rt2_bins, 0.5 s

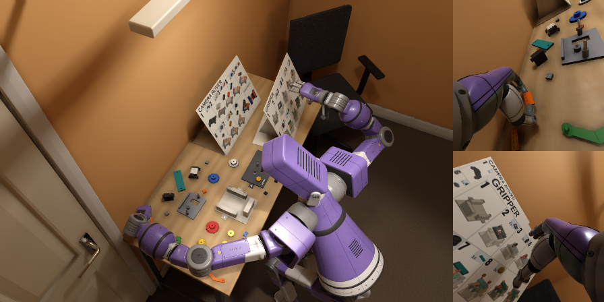R 480 -401 240, 57 -30 -77, 82 29 49, 96, tips 15 -12 123, 21 106 124, 4 106 125, -13 107 122. L 598 462 19, 0 0 -100, -74 67 0, 16, tips 17 -25 106, 17 -68 108, 6 -44 63, -10 -43 56. Base. Camera -132 691 1495, 41 -40 -82, -72 -70 -2

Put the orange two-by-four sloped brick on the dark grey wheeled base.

0 128 128 128 128 128 128 0 128 128 128 128 128 128 128 128 128 128 128 128 138 74 167 132 99 188 253 128 128 128 128 128 128 128 128 128 128 128 128 128 128 128
